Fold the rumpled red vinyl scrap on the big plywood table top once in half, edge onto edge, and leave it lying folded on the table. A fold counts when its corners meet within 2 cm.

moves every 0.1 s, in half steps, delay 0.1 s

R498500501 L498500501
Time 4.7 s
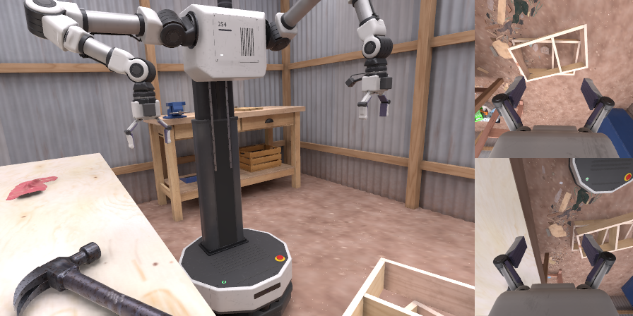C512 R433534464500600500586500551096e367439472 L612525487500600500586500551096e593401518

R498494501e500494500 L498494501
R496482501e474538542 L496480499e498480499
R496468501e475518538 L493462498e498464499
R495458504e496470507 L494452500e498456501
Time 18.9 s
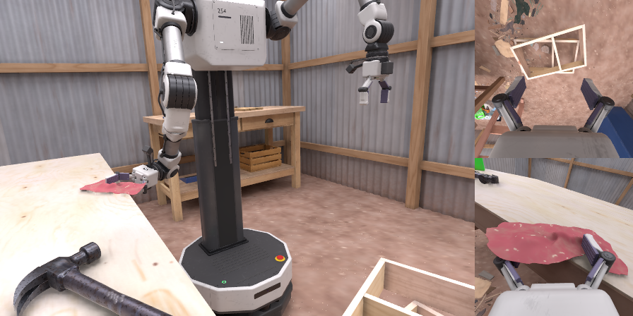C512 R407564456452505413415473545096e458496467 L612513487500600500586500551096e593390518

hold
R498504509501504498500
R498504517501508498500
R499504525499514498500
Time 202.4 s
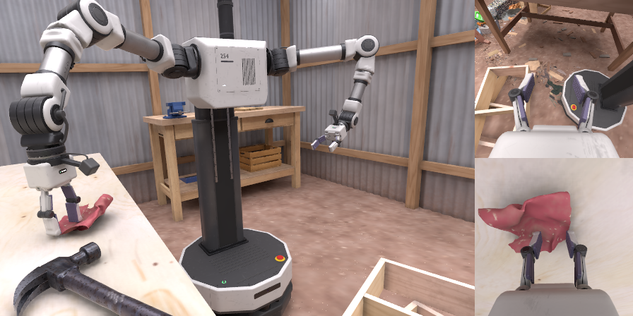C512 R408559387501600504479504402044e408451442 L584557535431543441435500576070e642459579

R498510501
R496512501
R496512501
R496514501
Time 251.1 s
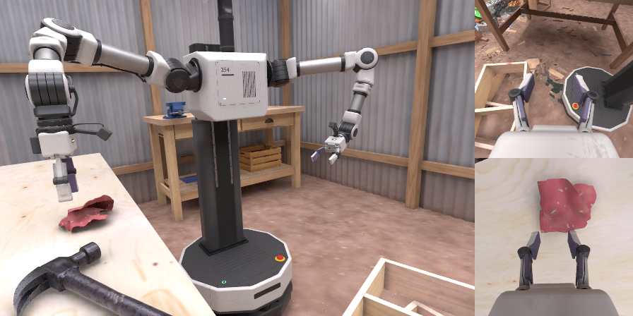C512 R405547401499600500532500405051e378456464 L584569535431543441435500576070e642471579

R492530525
R495532512
R499530504
R500526500
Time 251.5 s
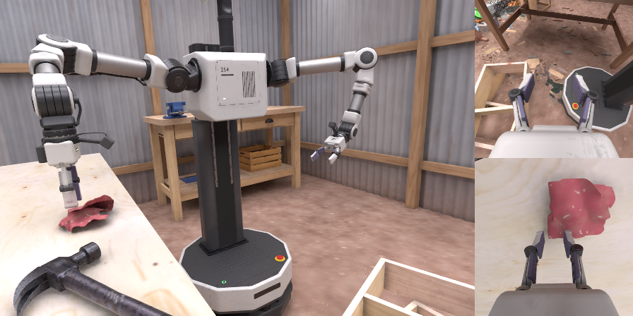C512 R404553405500600500532500405035e372464468 L584569535431543441435500576070e642471579

R500522500
R498518501
R496514499
R498512499
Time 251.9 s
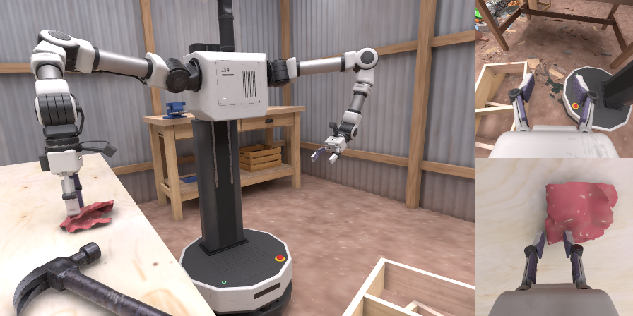C512 R404557405500600500532500405035e374463466 L584569535431543441435500576070e642471579

hold
hold
hold
R498504499500500500495
R498506499500500500490
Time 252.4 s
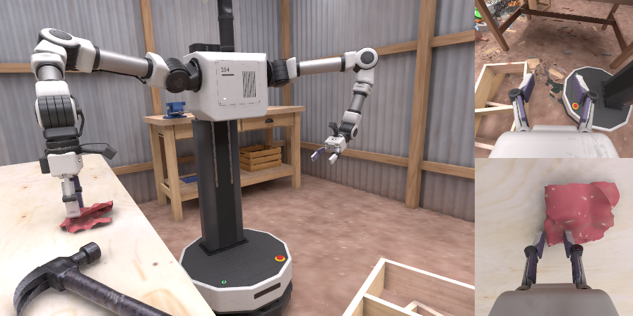C512 R404558405500600500532500405035e375462465 L584569535431543441435500576070e642471579

hold
R498502501500498500494
R497502503
R497502503
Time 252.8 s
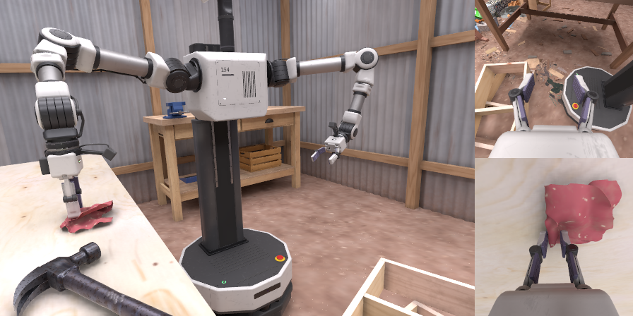C512 R404559405500600500532500405020e376462464 L584569535431543441435500576070e642471579

hold
hold
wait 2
L498498501
Re503492497 L498492501e501494502
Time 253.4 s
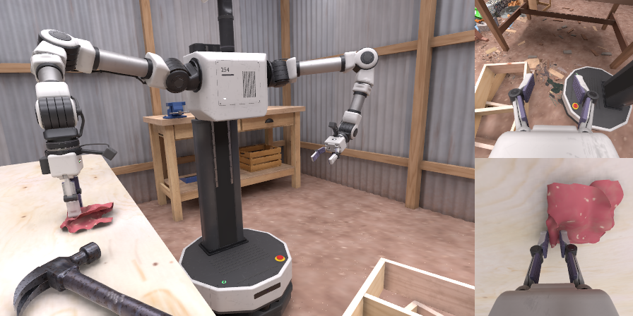C512 R404559406500600500533500406020e375463465 L584569535431543441435500576070e642471579

R498504501e508482492 L498484501e500486500
Re515472486 L498478499e499478498
Re518466483 L498474499e499474498
Re523462479 L498468501e499470498
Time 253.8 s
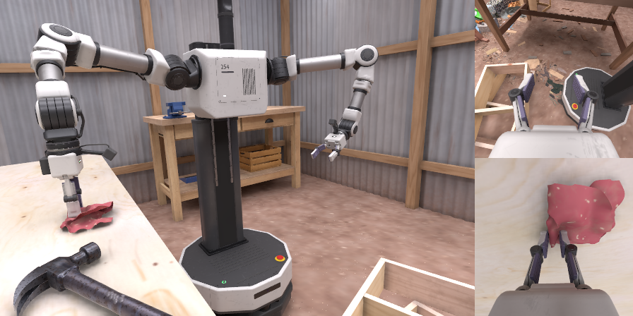C512 R404559406500600500533500406020e377459463 L584565535431543441435500576070e642469580

Re527460476 L498464501e499464498
Re530458473 L498460501e500462500
Re530462475 L498460501e500462500
Re528466475 L498460501e502462501
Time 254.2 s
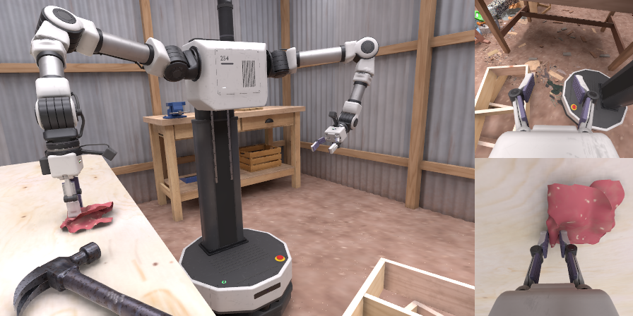C512 R404559406500600500533500405020e382451458 L584557535431543441435500576070e642461580

Re525472478 L498466501e499466498
Re519478484 Le499480490
Re510486491 L499492502e501492496
Re524472481 L499482502e499478490
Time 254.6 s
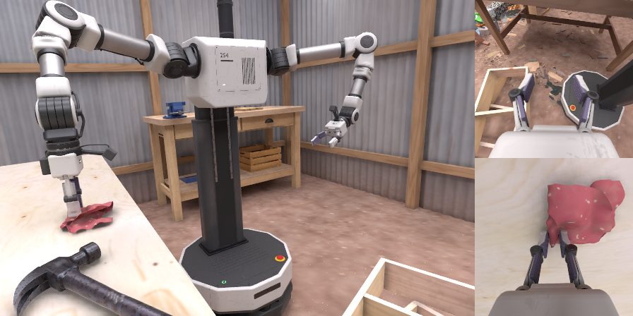C512 R404559406500600500533500406020e385448456 L584552535431543442436500576070e642455583

R498500501e530468475 L500470500e499468488
Re531472477 L500472500e500470484
Re526478480 L498478501e498476486
L496486501e500486494
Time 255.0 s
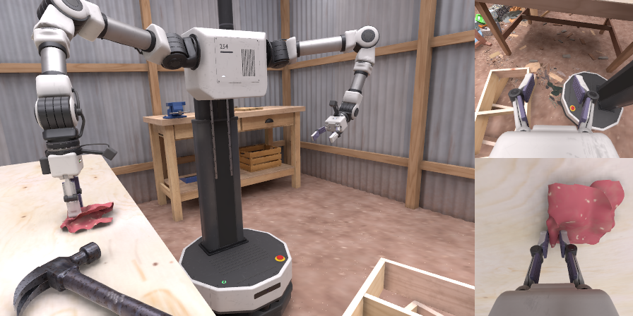C512 R404559406500600500533500406020e391442451 L584547535431543441435500576070e642450580

R498500499 L496492501e501492502
hold
hold
R498502501500502500496
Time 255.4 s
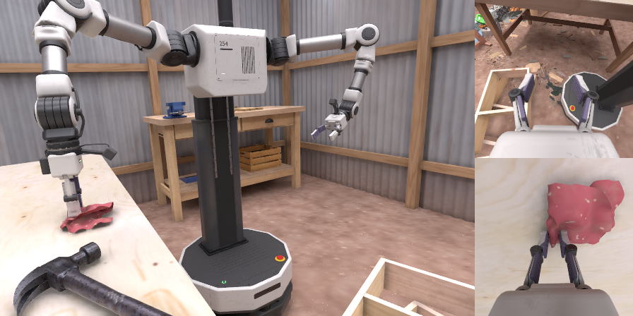C512 R404559406500600500533500406020e393441450 L584546535431543441435500576070e642448579

hold
R499502502498502501496
R500502500498504499500
R500502500495508497500
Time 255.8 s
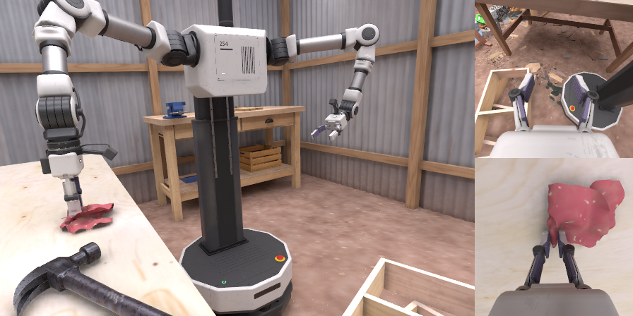C512 R404559406500600499531499405014e392441450 L584546535431543441435500576070e642448579

R499502498489510497500
R501502498482510497500
R504502499480510495500
R504502499479512493500
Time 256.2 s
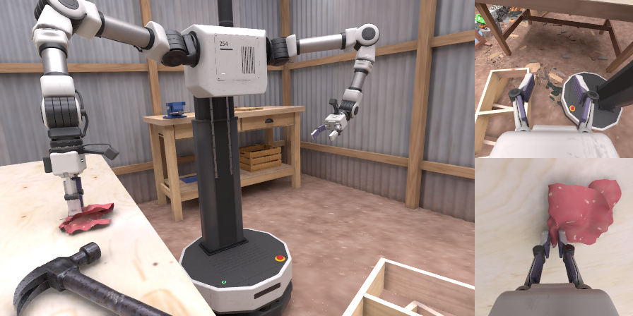C512 R405559406502599490524489404014e388441453 L584546535431543441435500576070e642448579

R503502497480512495500
R503500497480510495500
R503500497478510496500
R504502499478512496500
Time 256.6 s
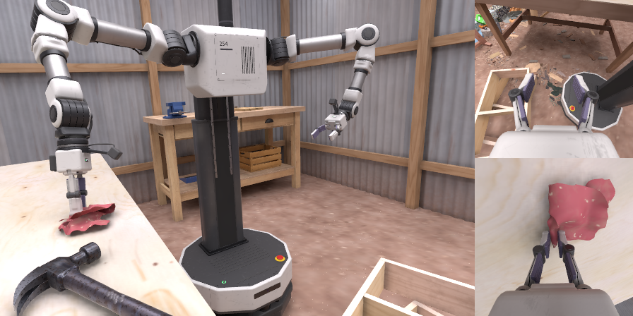C512 R406559405504597474516474405013e379444459 L584546535431543441435500576070e642448579

R504502499479512498500
R503500497479510498500
hold
R498502499496502499500
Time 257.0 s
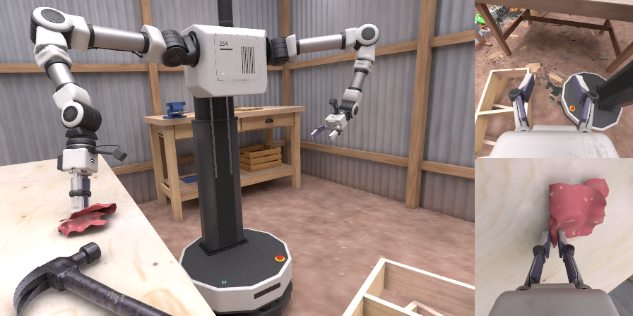C512 R407559405503592460508460409013e373449465 L584546535431543441435500576070e642448579

R498502499
hold
R498502499502500499511
R497498497508500500500
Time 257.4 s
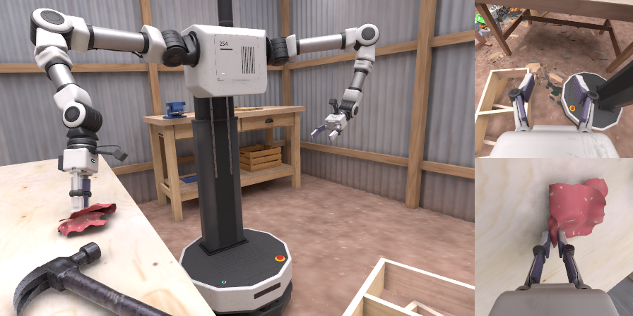C512 R407559405503591459507459409013e372450466 L584546535431543441435500576070e642448579

R498494492515498502520
R498492492523498502500
R497490490528500503510
R499486490528500503500
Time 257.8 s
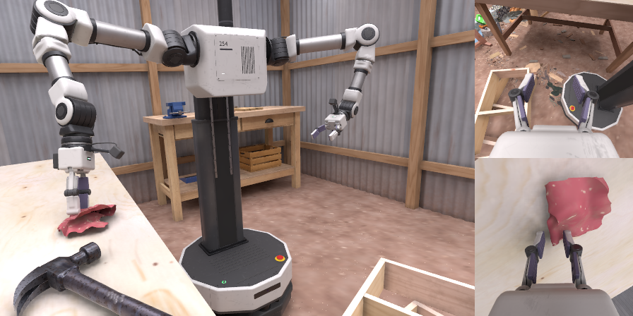C512 R407557404502596471508471405037e378445461 L584546535431543441435500576070e642448579

R501482487528500503509
R499482488523500502500
R501484489519500501500
R500490494512500499500
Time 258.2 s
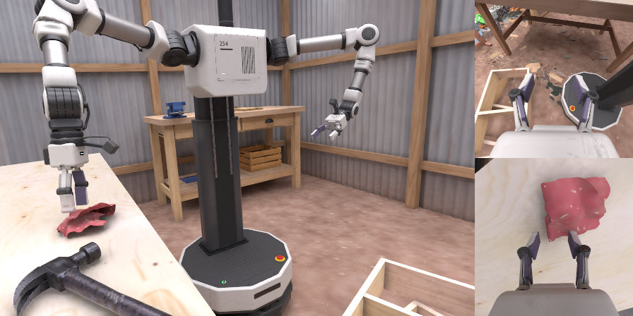C512 R407553401501599489509489401052e389439453 L584546535431543441435500576070e642448579

R499496498 L498498501
hold
hold
R499502498502492501497
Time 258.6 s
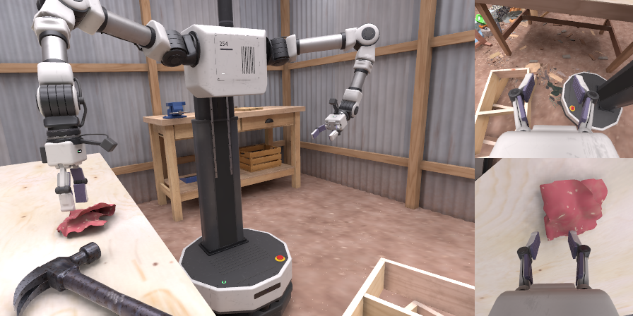C512 R408552400501600493509493401052e392437451 L584545535431543441435500576070e642448579

R501504498507482502496
R501512498509480504500
R499518498509482502497
R499520496506490500500
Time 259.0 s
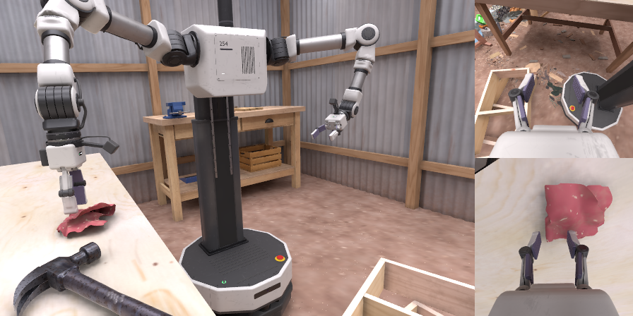C512 R408554400500600498521498402046e396438448 L584545535431543441435500576070e642448579

R498520499
R498518499
R498516499
R498512501
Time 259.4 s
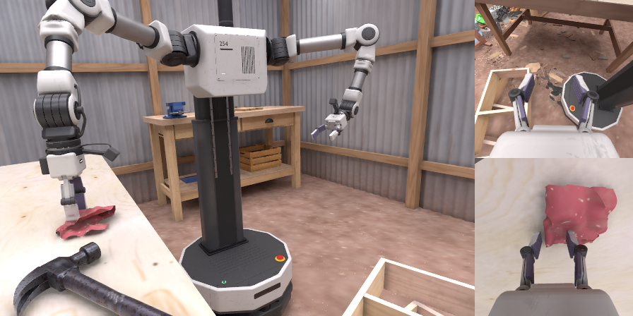C512 R408558399500600500523500403045e401440445 L584545535431543441435500576070e642448579

R498506501500500500492
hold
R496502501500500500488
R497502503
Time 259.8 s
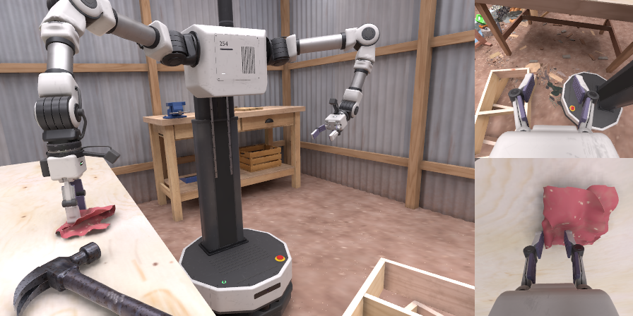C512 R408559399500600500523500403035e402441445 L584545535431543441435500576070e642448579

R497502505500500500490
R496500507500500500490
hold
R497502503
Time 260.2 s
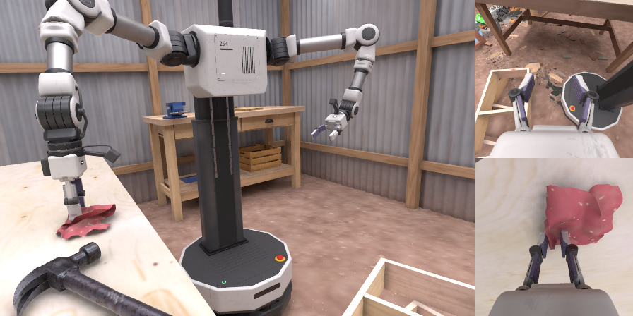C512 R408558401500600500523500403022e401441445 L584545535431543441435500576070e642448579

hold
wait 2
R498500501500498500511
R498498499499498498522
R499494496
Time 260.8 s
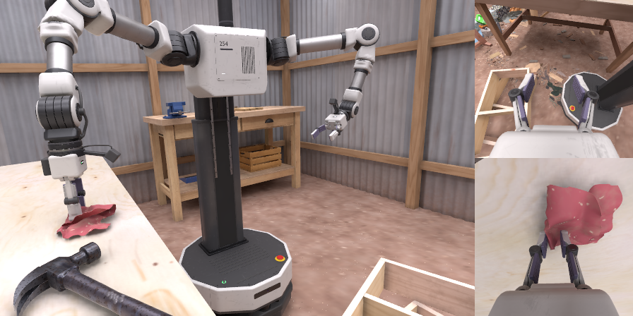C512 R408558401500600500524500403028e401441446 L584545535431543441435500576070e642448579

R499490496500500500514
R500482494
R499474490
R495470483
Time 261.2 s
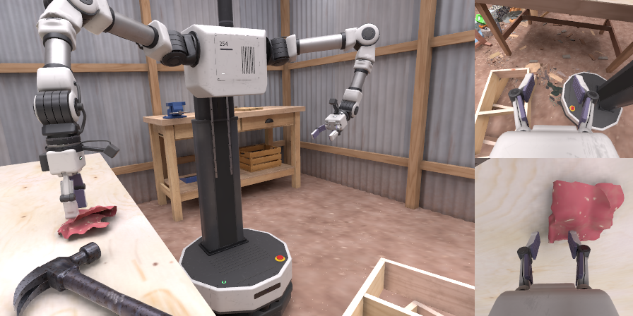C512 R408555399500600500524500403052e400439446 L584545535431543441435500576070e642448579

R488468472
R483470461
R479476456
R478486458
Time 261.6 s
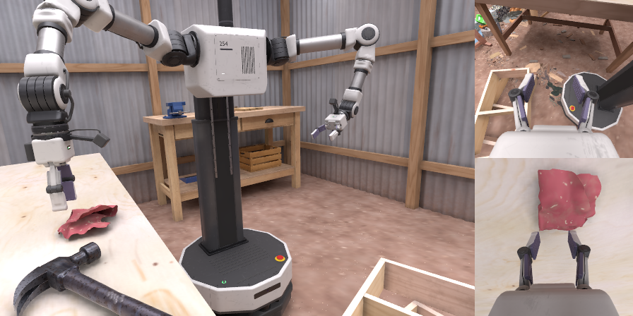C512 R406548393500600500524500403052e400437447 L584545535431543441435500576070e642448579

R483494467
R489498482
hold
hold
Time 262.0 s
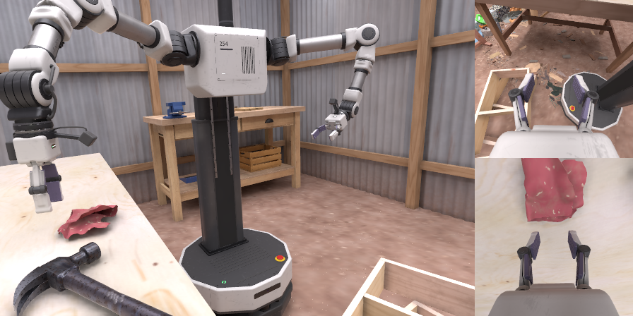C512 R403547387500600500524500403052e404439444 L584545535431543441435500576070e642448579

hold
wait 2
R496502499
hold
R496502501
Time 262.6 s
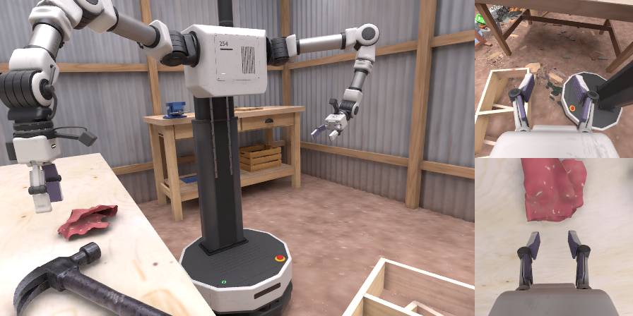C512 R403547387500600500524500403052e404439444 L584545535431543441435500576070e642448579

hold
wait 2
R514490490
R533480478
R556480470
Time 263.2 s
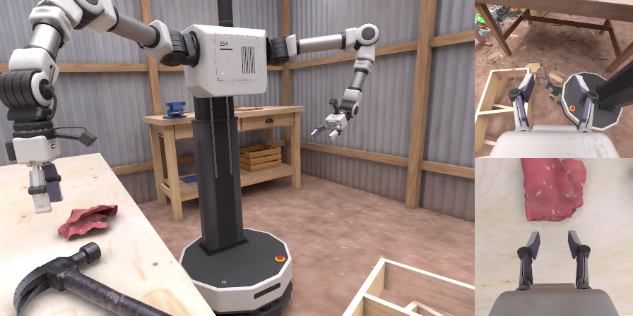C512 R404546386500600500524500403052e404439444 L584545535431543441435500576070e642448579

R565486465
R559492467
R544498473
R521500486
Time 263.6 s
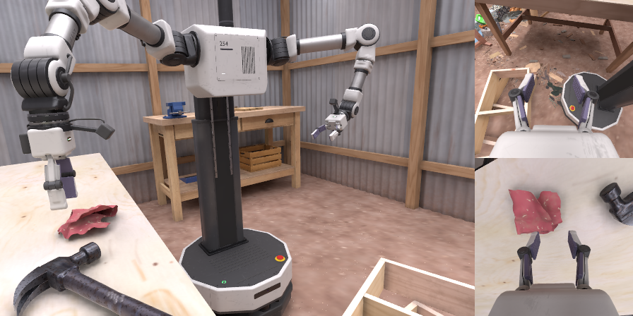C512 R417543379499600500524500403052e417439440 L584546535431543441435500576070e642448579

hold
hold
hold
R519502507
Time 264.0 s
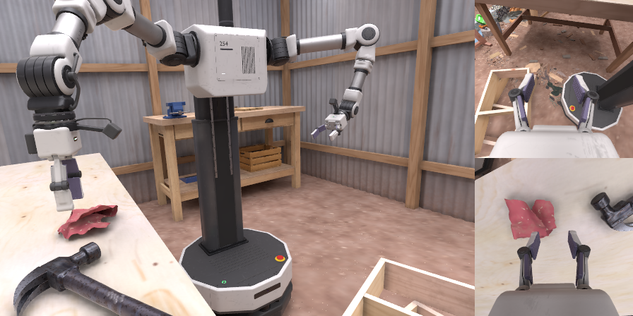C512 R420543377500600500524500403052e420440439 L584545535431543441435500576070e642448580

R540502518501500498500
R551502525
R547502528
R534502524
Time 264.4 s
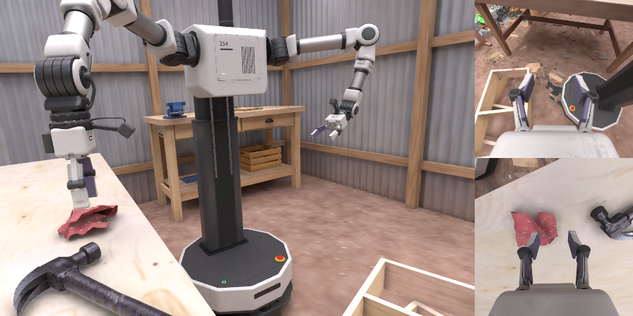C512 R428543380501600500524500403052e423437439 L584545535431543441435500576070e642448580

R518500514
R508502506
hold
hold
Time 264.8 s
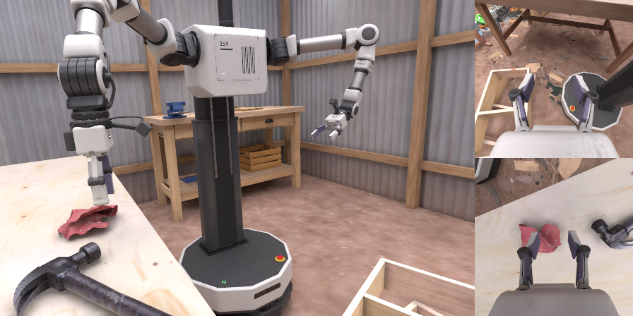C512 R433543384501600500524500403052e424434439 L584545535431543441435500576070e642448579

hold
R496498501500508500494
R496498499498520501483
R495498495498530501500
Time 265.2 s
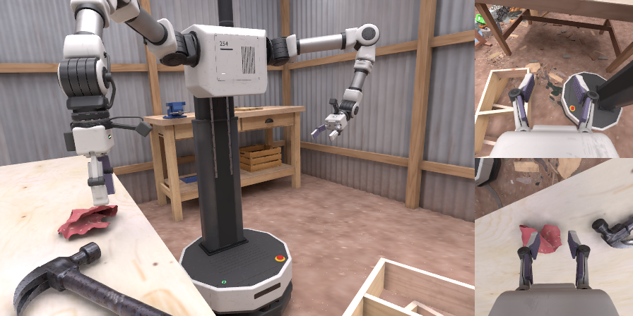C512 R433543384501600500519500402046e424434439 L584545535431543441435500576070e642448580

R494498493498534501487
R491498490496536501500
R490500486494536500489
R487500485494538500500
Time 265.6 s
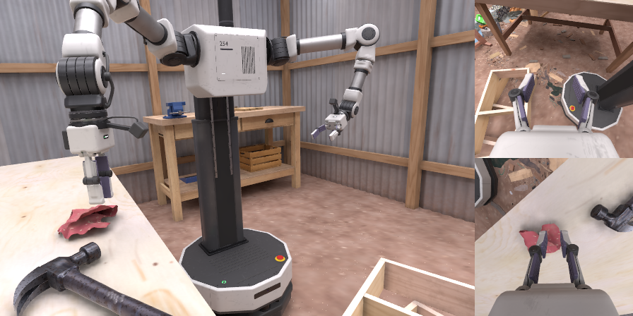C512 R432543382500600498494498400021e424434439 L584545535431543441435500576070e642448580

R486500485494538502492
R484500486494536502500
R484500486494536502495
R482502488492536502500
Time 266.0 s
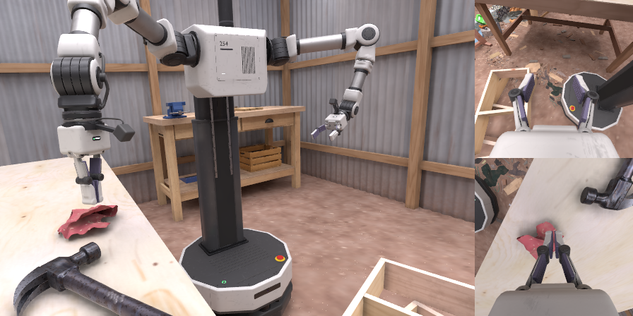C512 R429543379498600494466493406000e424435439 L584545535431543441435500576070e642448580

R483502490493536504500
R481500493495538504500
R481500493497538503500
R479500493497536503500
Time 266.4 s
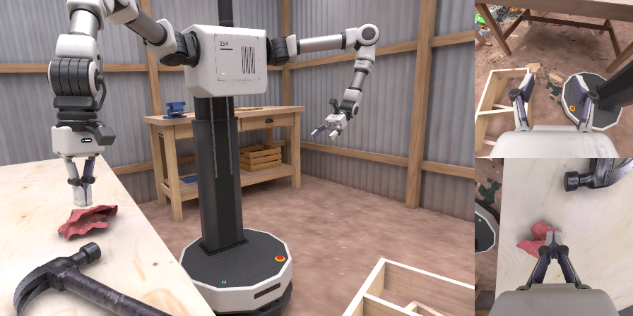C512 R426543377493599491441489420000e423436439 L584545535431543441435500576070e642448580

R480500495497536503500
R481504497499538502500
R482510497498538501500
R484516496498536501500
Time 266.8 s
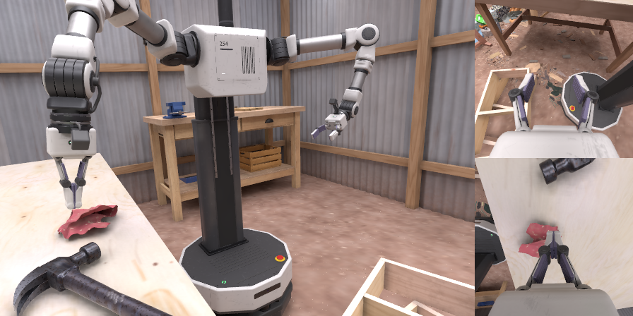C512 R422544375489599492421486440000e423437438 L584545535431543441435500576070e642448580

R487520497500536500500
R488526501500538500500
R490532503500536500500
R491546507500528500500
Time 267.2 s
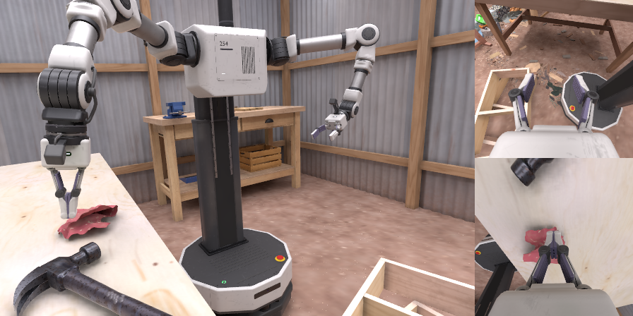C512 R420548375487599495408486464000e425442437 L584545535431543441435500576070e642448580

R493556512500520500500
R494540510
hold
hold
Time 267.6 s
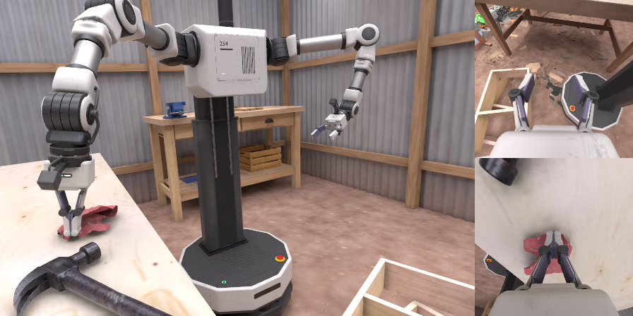C512 R419557377486599497404486476000e428450436 L584545535431543441435500576070e642448580

hold
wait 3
R498502501
R498504501
R498504501
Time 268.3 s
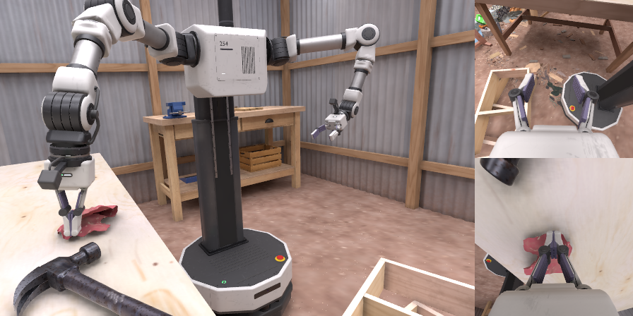C512 R419557377486599497404486475000e428450436 L584545535431543441435500576070e642448580

R498504501
hold
R498504499
hold
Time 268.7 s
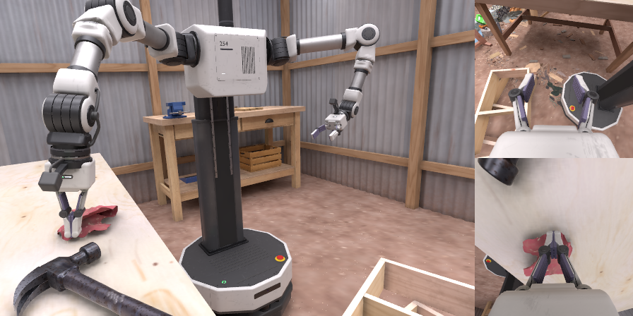C512 R419558377486599497404486475000e428451436 L584545535431543441435500576070e642448580

R498504501
hold
R499504502
R499504504500498500500
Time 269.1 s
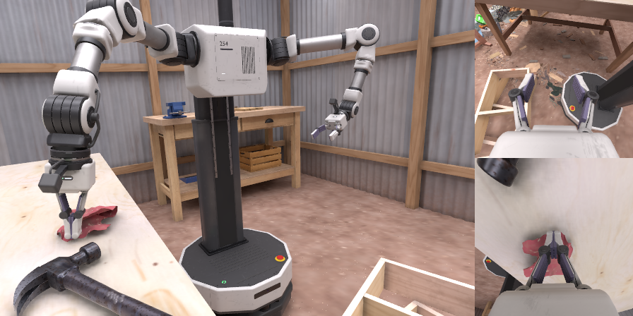C512 R419559377486599497404486475000e428451436 L584545535431543441435500576070e642448580

R505504509500494500500
R508502512500488500500
R511502518500484500500
R514504521500482500500
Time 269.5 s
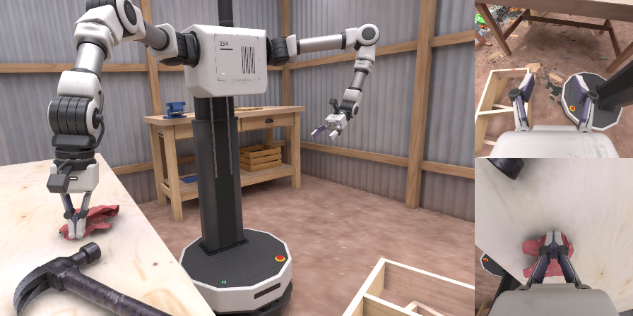C512 R420559379486599496405486471000e428450436 L584545535431543441435500576070e642448580

R517504524499478498500
R520502528499474498500
R523502529500472500500
R523502531500472500500
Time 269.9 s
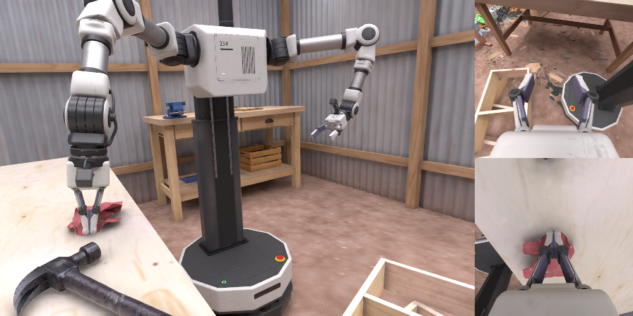C512 R424560384487599493412486456000e428445436 L584545535431543441435500576070e642448579

R524502533502470499500
R524504535502468499500
R526502534501470498500
R526502534501470498500
